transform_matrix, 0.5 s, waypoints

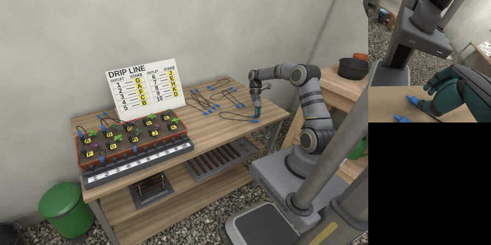R 425 -51 884, -10 -14 -99, -80 60 0, 20, tips 13 23 104, 18 55 105, 4 56 106. Base. Camera -227 688 1544, 71 -31 -63, -40 -92 0
matrix: -0.589 -0.802 -0.103 0.425 -0.790 0.598 -0.137 -0.051 0.171 0.001 -0.985 0.884; gripper: 0.020; thumb: 0.013 0.023 0.104; index: 0.018 0.055 0.105; middle: 0.004 0.056 0.106
base: 0.000 0.000 0.000

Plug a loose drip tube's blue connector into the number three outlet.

matrix: -0.555 -0.825 -0.103 0.422 -0.812 0.565 -0.149 -0.050 0.181 0.001 -0.983 0.843; index: 0.018 0.055 0.106
